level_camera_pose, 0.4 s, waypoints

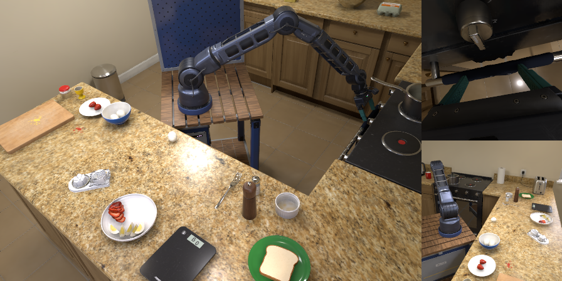R 781 1177 1464, 39 86 -32, -63 0 -77, 110. Camera 1965, -5 67 74, 100 8 0
R695794616539586468437500423110

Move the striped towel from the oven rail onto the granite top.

R695794616539587469437500423110
